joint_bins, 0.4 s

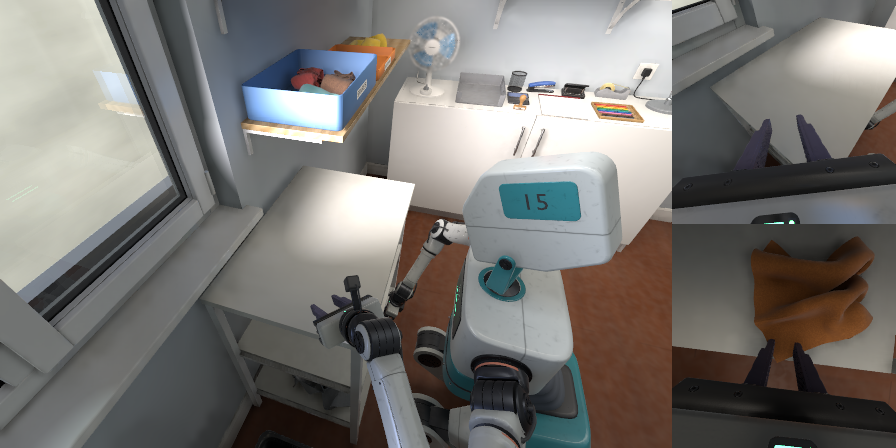R joints 40 45 -106 76 -158 30 81, 375 -318 160, 29 0 -96, 0 -100 0, 33. L joints 146 69 -108 123 -68 58 17, 446 160 885, 58 -52 -62, -67 -75 1, 44. Torso joints 16. Base. Camera 254 578 1545, 27 -70 -66, -94 -34 -2

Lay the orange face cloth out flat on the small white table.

126 125 129 123 128 125 128 53 128 128 128 128 128 128 128 88 128 128 128 128
